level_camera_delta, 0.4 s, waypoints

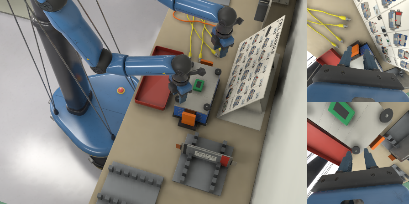R 83 1526 874, 0 100 0, 51 0 -86, 37. L 261 1514 1087, 0 100 1, 46 1 -89, 37. Base. Camera 1677, -1 87 48, 100 2 0

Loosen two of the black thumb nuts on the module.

R498508506500558500500 L494517437500588501500 B500500500
